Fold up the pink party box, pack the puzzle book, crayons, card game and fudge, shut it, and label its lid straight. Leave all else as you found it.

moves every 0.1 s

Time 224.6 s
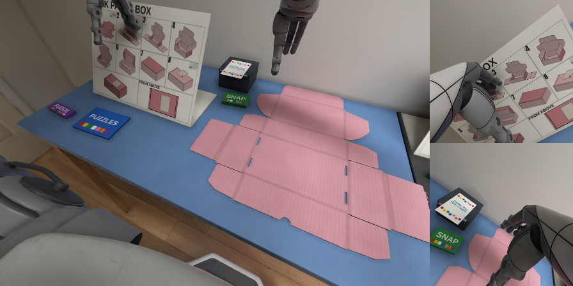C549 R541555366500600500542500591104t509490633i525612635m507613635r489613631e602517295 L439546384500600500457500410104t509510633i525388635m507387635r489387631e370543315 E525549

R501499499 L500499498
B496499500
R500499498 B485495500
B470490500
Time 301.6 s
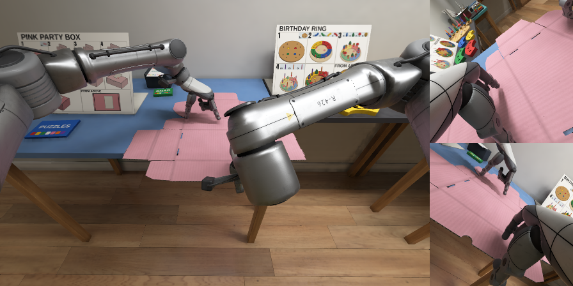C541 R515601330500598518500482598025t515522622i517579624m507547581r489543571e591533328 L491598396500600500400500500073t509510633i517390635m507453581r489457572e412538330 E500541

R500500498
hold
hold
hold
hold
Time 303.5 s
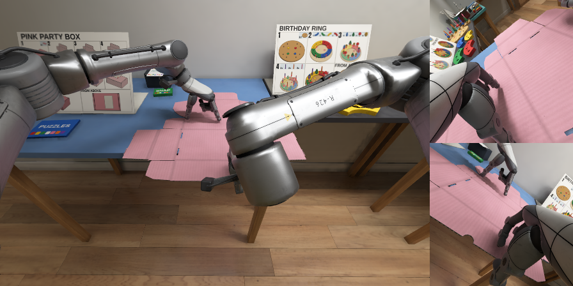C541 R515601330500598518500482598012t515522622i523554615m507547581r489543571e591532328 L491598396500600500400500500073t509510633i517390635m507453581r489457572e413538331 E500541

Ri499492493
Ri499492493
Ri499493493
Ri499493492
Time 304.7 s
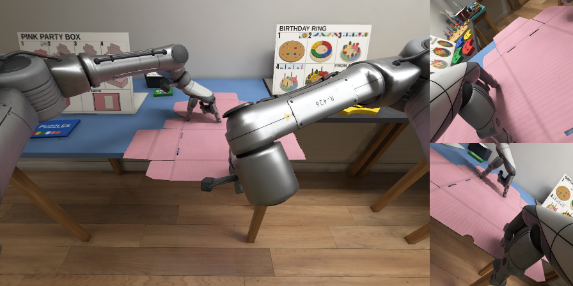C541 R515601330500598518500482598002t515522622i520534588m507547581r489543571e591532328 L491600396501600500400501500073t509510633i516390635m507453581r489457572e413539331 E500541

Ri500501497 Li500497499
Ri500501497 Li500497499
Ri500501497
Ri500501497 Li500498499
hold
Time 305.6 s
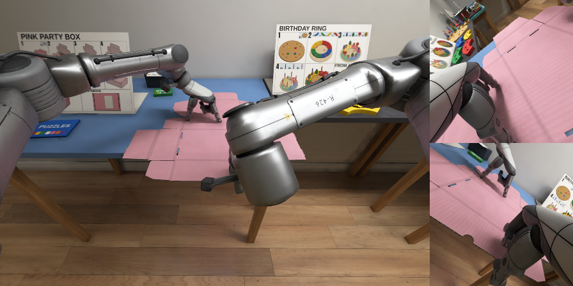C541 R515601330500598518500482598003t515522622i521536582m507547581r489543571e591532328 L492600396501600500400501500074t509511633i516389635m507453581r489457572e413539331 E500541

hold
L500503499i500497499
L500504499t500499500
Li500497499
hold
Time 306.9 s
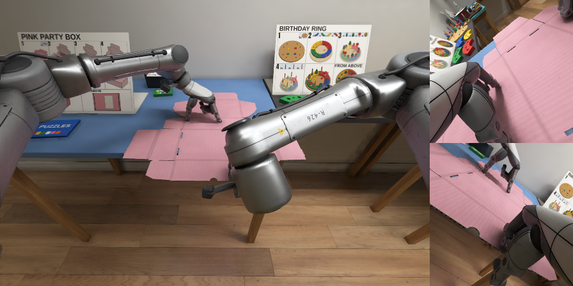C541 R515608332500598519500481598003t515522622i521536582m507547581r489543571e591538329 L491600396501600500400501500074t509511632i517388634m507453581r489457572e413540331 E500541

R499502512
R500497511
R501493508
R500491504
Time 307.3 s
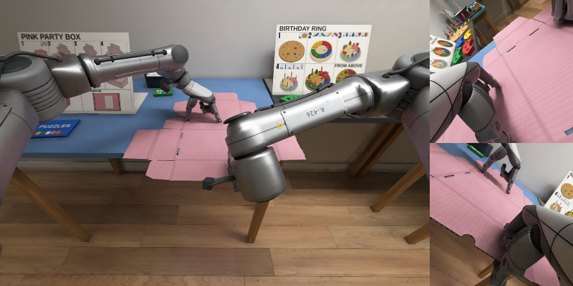C541 R515608337500598519500481598003t515522622i521536582m507547581r489543571e593537328 L491600396500600500400500500074t509510632i517388634m507453581r489457572e413540331 E500541

R500491500
R500490499 Li500497498
R500487499
R500484501 Li500496498
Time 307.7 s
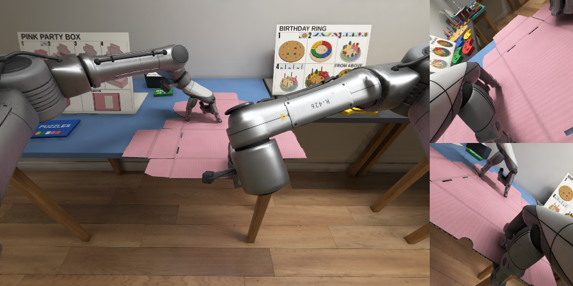C541 R515604337500598519500481598003t515522622i521536582m507547581r489543571e594534328 L491600396500600500400500500073t509510632i517388634m507453581r489457572e413540331 E500541

R500482501
R500482501 Li500495498
R500482501
R500482502
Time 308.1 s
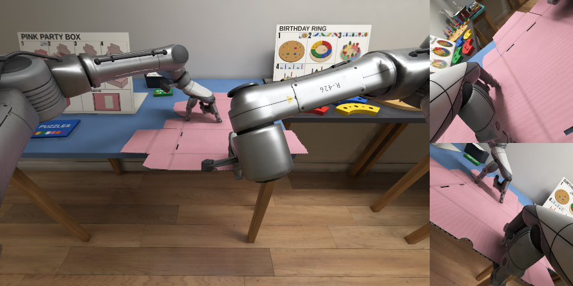C541 R515596338500598519500481598003t515522622i521536582m507547581r489543571e596529326 L491600396500600500400500500074t509510632i516387634m507453581r489457572e413540331 E500541

R500482503 Li500495498
R500482503
R500483503
R500485504 Li500495498
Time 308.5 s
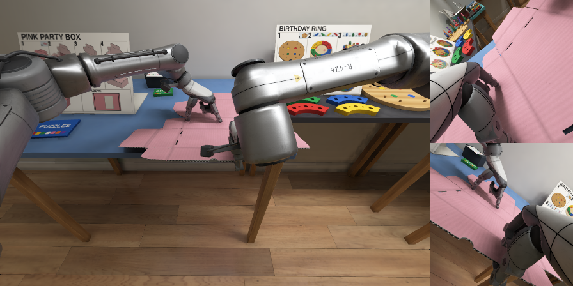C541 R515589339500598519500481598003t515522623i521536582m507547581r489543571e597524324 L491600396500600500400500500074t509509632i516386634m507453581r489457572e413539331 E500541

R500486504
R501488503 L501504498i500496498
R501491503
R500494502
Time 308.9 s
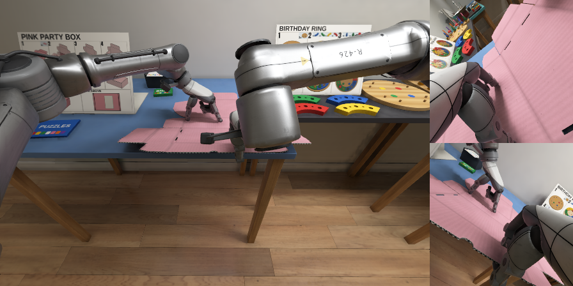C541 R515584341500598519500481598004t515521623i521536582m507547581r489543571e599522322 L491600396500600500400500501074t509509632i516385633m507453581r489457572e413539331 E500541

R500497500 L500504499i501497499
hold
hold
Li501499499
L501503498
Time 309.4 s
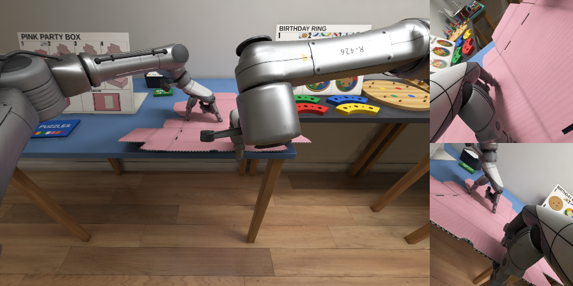C541 R515583341500598519500481598004t515521623i521536582m507547581r489543571e599521322 L491600396500600500400500500074t509509633i516385633m507453581r489457572e413539331 E500541

Li500499499
Li500499499
L500504498
L500505498i501498499
L500506499
L500507499
hold
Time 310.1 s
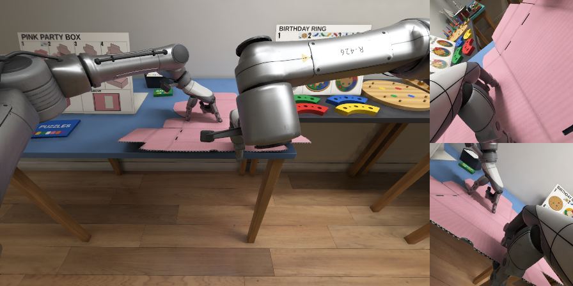C541 R515583341500598519500481598004t515521623i521536582m507547581r489543571e599521322 L491600396500600500400500500074t509509632i516386634m507453581r489457572e413539331 E500541

L500508499
hold
hold
Li501497499
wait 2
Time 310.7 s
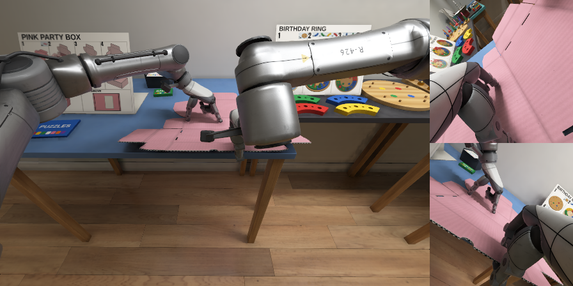C541 R515584341500598519500481598004t515521623i521536582m507547581r489543571e599521322 L491600396500600500400500500074t509509632i516385633m507453581r489457572e413540332 E500541

R500495501 Li501498499
R501491504
R501487506 L500507498
R500485507 Li500498499
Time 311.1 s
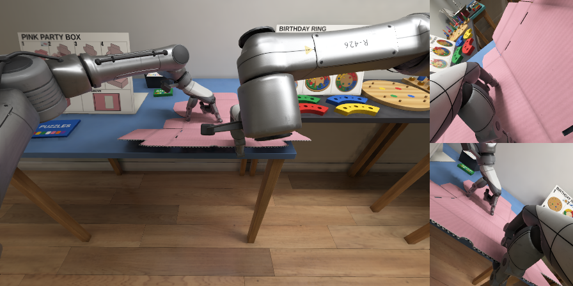C541 R516580343500598519500481598004t515521623i521536582m507547581r489543571e600520321 L491600396500600500400500500074t509509632i517386634m507453581r489457572e413540332 E500541

R500483508
R501482510 L499508499
R501481511
R500480512
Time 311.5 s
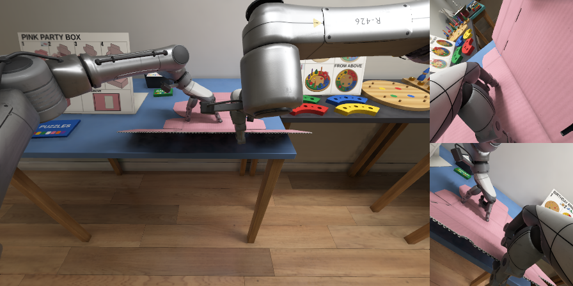C541 R516573347500598519500481598004t515521623i521536582m507547581r489543571e601517319 L491601396500600500400500500074t509509632i516386634m507453581r489457572e413540332 E500541

R500480513
R501482514 Li501497499
R500483514
R500484515
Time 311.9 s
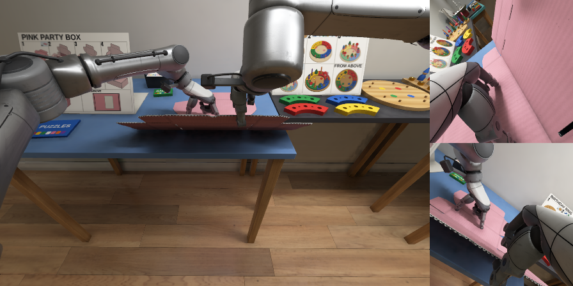C541 R516565353500598519500481598004t515521623i521536582m507547581r489543571e602514317 L491601396500600500400500500074t509509633i516385633m507453581r489457572e413540332 E500541

R500486515
R500488514
R501490512 Li500499499
R501491510
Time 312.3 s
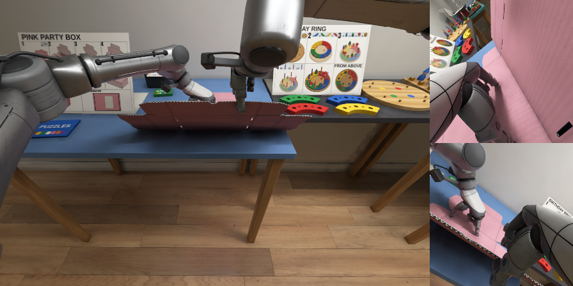C541 R516560359500598519500481598004t515521623i521536582m507547581r489543571e603513317 L491601396500600500400500500074t509509633i516385633m507453581r489457572e413540332 E500541

R500494506 Li500499499
Li500499499
Li501499499
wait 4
R499502497
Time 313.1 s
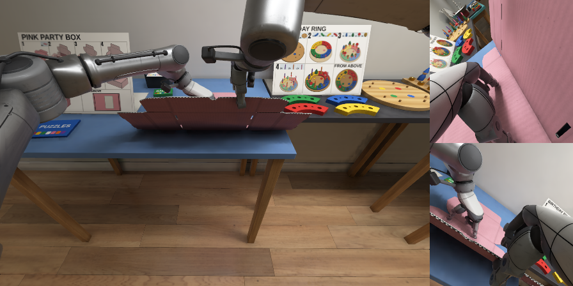C541 R516559361500598519500481598004t515521623i521536582m507547581r489543571e603513317 L491601396500600500400500500074t509509632i516386634m507453581r489457572e413540332 E500541

R498506493500499499500 Li500498499
R497509490
R497511487500500500500
R498513485
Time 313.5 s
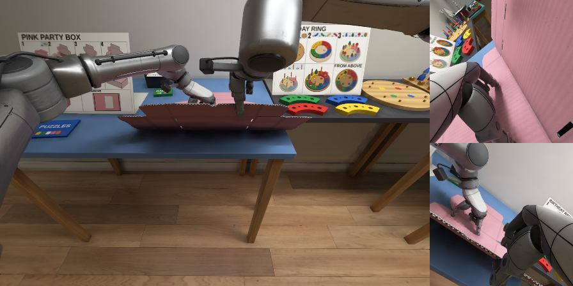C541 R515562357500598519499481598004t515521623i521536582m507547581r489543571e602514317 L491601396500600500400500500074t509509632i516386634m507453581r489457572e413540332 E500541

R499514484
R499514485 Li501497499
R498515486
R499517486
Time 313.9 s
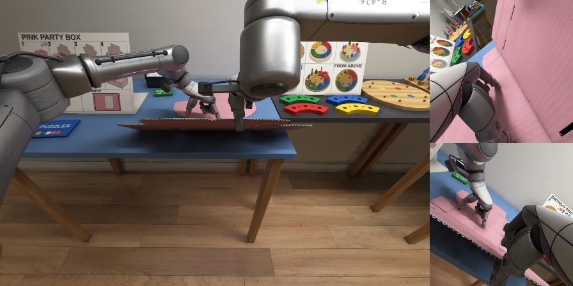C541 R515569350500598520499480598004t515521623i521536582m507547581r489543571e601515319 L491601396500600500400500500074t509509633i516385633m507453581r489457572e413540332 E500541

R500518486
R501517489 Li500499499
R500514491
R500512492
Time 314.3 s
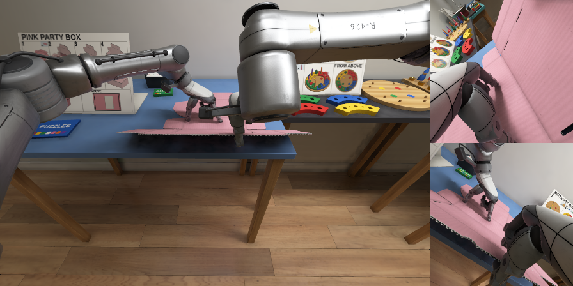C541 R515576345500598519499481598004t515522622i521536582m507547581r489543571e600518320 L491601396500600500400500500074t509509633i516386633m507453581r489457572e413540332 E500541

R500511493
R500507496 Li501499499
hold
hold
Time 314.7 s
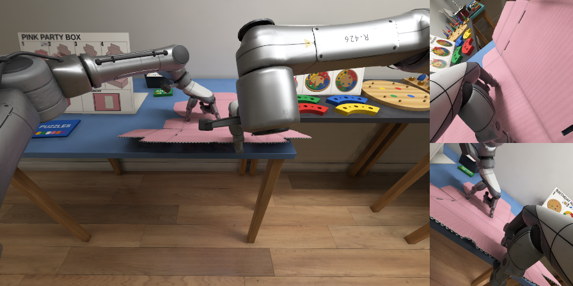C541 R515579343500598519499481598003t515522622i521536582m507547581r489543571e599520321 L491601396500600500400500500074t509509633i516386633m507453581r489457572e413540332 E500541

hold
R502499500 L500499498
R503498500 L500491498
L500483499
R501499498 L500478498t500502500i500498499
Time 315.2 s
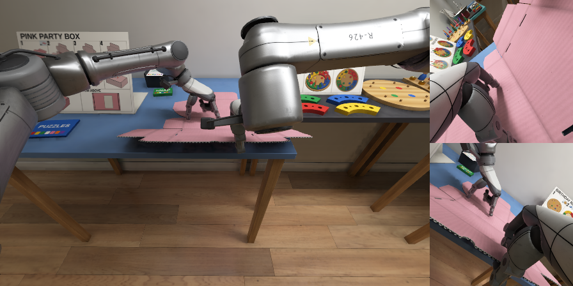C541 R516579343500598519499481598003t515522622i521536582m507547581r489543571e600519320 L491597396500600500400500500069t509506633i517389635m507453581r489457572e413538330 E500541

R500501497 L499478494t499504500i499499500
R500503497 L500482490500499500500e495488496
R500505497 L502487483500498500500e491487494
R500507495 L504491477500498500500e488489493
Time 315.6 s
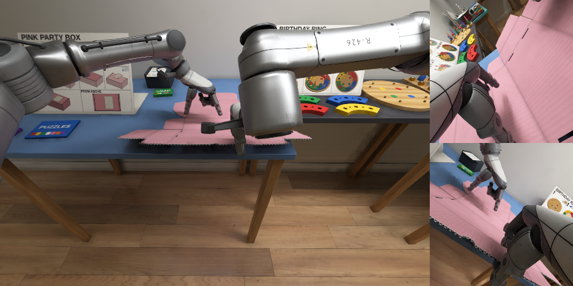C541 R516581342500598519499481598003t515522622i521536582m507547581r489543571e600520321 L492590392500600500400500499074t509510633i516388634m507453581r489457572e410533329 E500541

R500509494 L505495474500498500500e487492492
R500510494 L505496474500498499500e488492493
R500513493 L504497474499498499500
R500516492 L502497475499498500500
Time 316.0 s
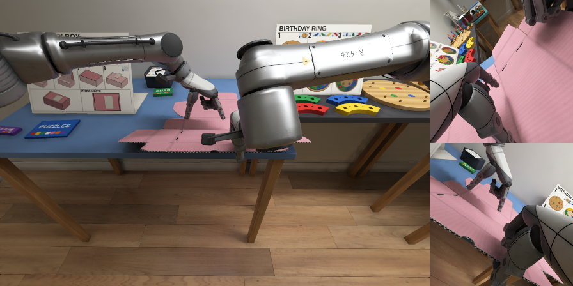C541 R516585340500598519499481598003t515522622i521536582m507547581r489543571e599522322 L494588381501600500400501496074t509510633i516388634m507453581r489457572e403528325 E500541

R501519492 L502497475500498500500
R502520493 L503496475500498499500
R502521494 L502499478499498500500
R502521496 L503504480499498500500e496495496
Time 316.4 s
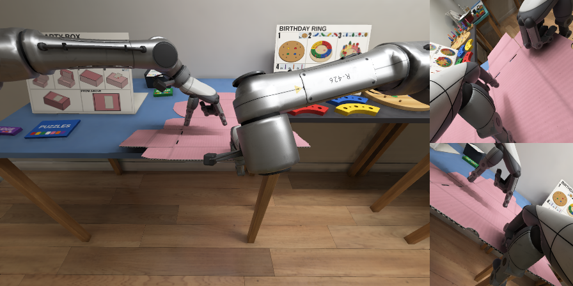C541 R516594337500598519499481598003t515522622i521536582m507547581r489543571e597528325 L495587371501600500400501492074t509510633i516388634m507453581r489457572e398524322 E500541

R503521497 L502509485e497498498
R503521497 L501511489e498503500
R503520499 L500508494e500504501
R502518501
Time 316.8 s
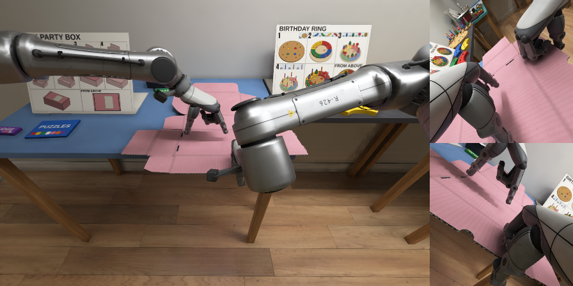C541 R518604337500598519499481598003t515522622i521536582m507547581r489543571e597534326 L495591366501600500400501491074t509510633i516388634m507453581r489457572e397523320 E500541

R502517500 L500499499
R502516500
R502512500
R502509500
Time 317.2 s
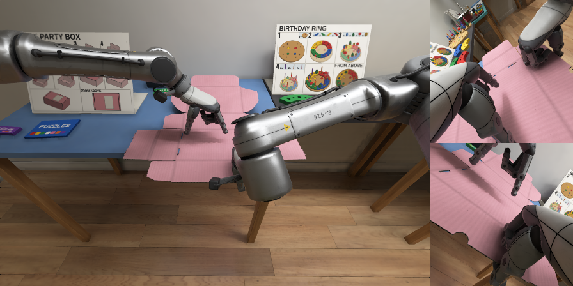C541 R518610337500598519499481598003t515522622i521536582m507547580r489543571e597539327 L495591366501600500400501491074t509510633i516388634m507453581r489457572e397523320 E500541

R501505499
hold
hold
hold
hold
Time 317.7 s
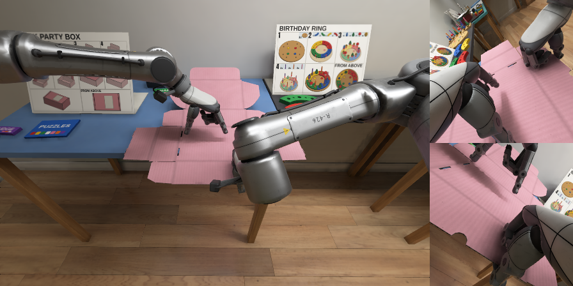C541 R519612337500598519499481598003t515522622i521536582m507547580r489543571e597540327 L495591366501600500400501491074t509510633i516388634m507453581r489457572e397523320 E500541

hold
hold
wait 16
R500498499 L500502499
R500496499 L500505499
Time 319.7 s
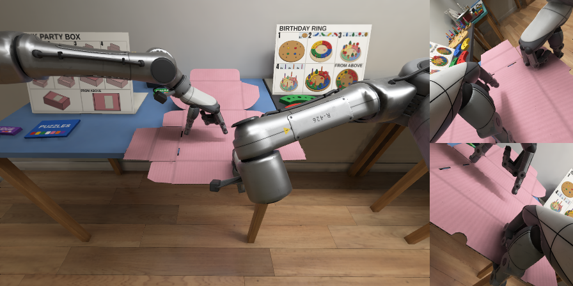C541 R519611337500598519499481598003t515522622i521536582m507547580r489543571e597540327 L495592366501600500400501491074t509510633i516388634m507453581r489457572e397524320 E500541

R501494499 L501507498
R501493499 L501507498
R500494499 L501507498
R500495499 L501508498
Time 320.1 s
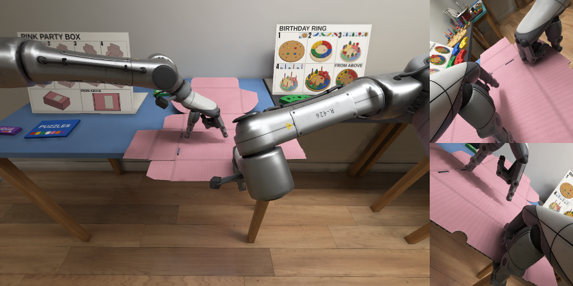C541 R519609337500598519499481598003t515522622i521536582m507547581r489543571e598538327 L495595366501600500400501491074t509510633i516388634m507453581r489457572e397525321 E500541

L501507499
L500505499501500501500
L500503499
hold
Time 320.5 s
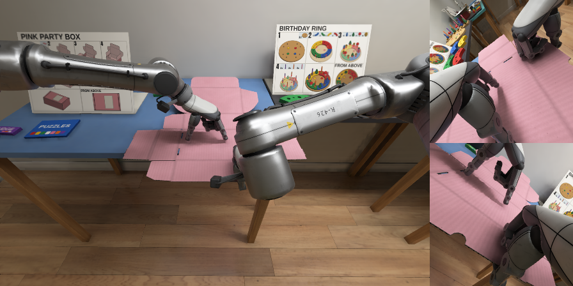C541 R519608337500598519499481598003t515522622i521536582m507547581r489543571e598538327 L495598366500600500400500491074t509510633i516388634m507453581r489457572e397526321 E500541

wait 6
L500500499
L500502499
L500503498
L500502498500500499500
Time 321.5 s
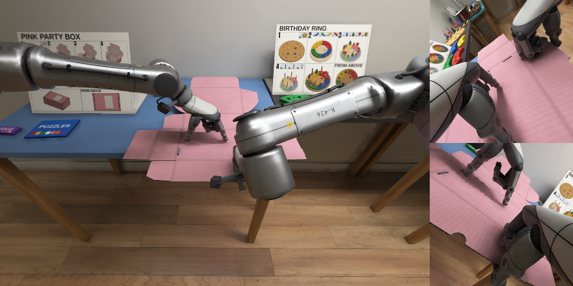C541 R519608337500598519499481598003t515522622i521536582m507547581r489543571e598538327 L495599366500600500400500491074t509510633i516388634m507453581r489457572e397526322 E500541

L500502499
L500503500
L500503500
L501503499
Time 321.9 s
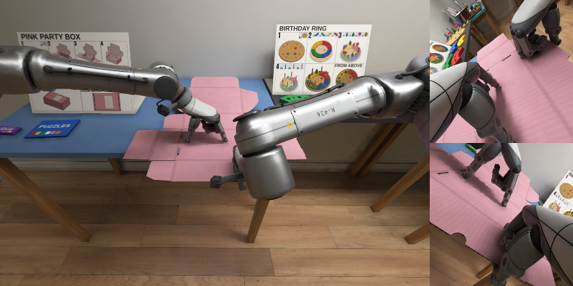C541 R519608337500598519499481598003t515522622i521536582m507547581r489543571e598538327 L495600366501600500400501491074t509510633i516388634m507453581r489457572e397528322 E500541

L501503499
L500499499
hold
hold
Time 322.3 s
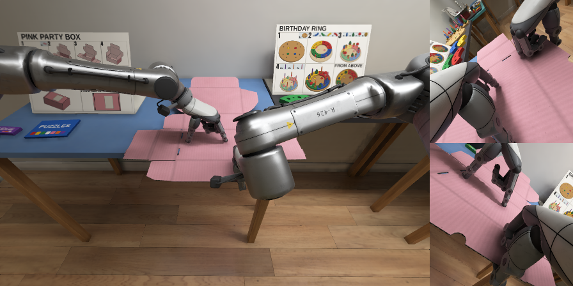C541 R519608337500598519499481598003t515522622i521536582m507547581r489543571e598538327 L495600366501600500400501491074t509511633i516388634m507453581r489457572e397528322 E500541

Lt500499500
hold
Li501500500
hold
Lt500498501
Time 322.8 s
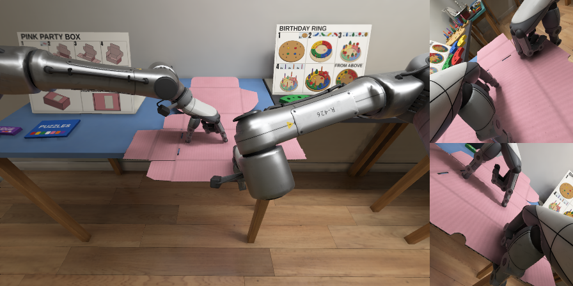C541 R519608337500598519499481598003t515522622i521536582m507547581r489543571e598538327 L495600366501600500400501491075t509511633i517388634m507453581r489457572e397528322 E500541

hold
hold
L501501499
L501503499
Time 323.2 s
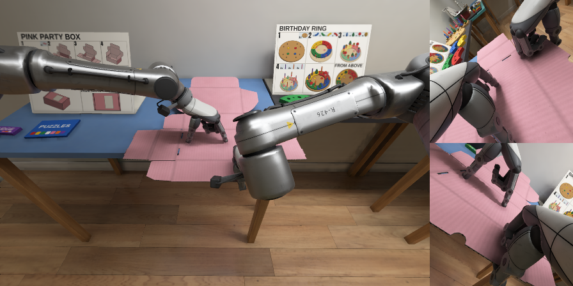C541 R519608337500598519499481598003t515522622i521536582m507547581r489543571e598538327 L495600366501600500400501491074t509510633i517388634m507453581r489457572e397528322 E500541

L500505499
L500505499i500501500
L500506499i500502500
L500507499i500503501
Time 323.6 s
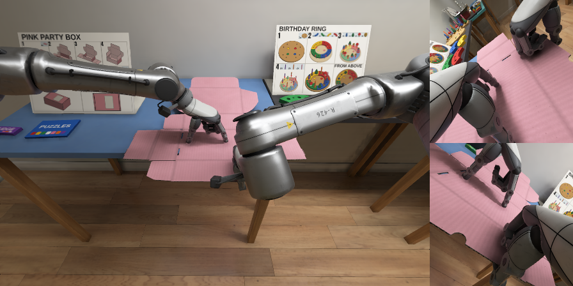C541 R519608338500598519499481598003t515522622i521536582m507547581r489543571e598538327 L496601366501600501400501491075t509511633i517388634m507453581r489457572e397528322 E500541

Li500504501
Lt501496501i500506502
Li500507502
Li500508502
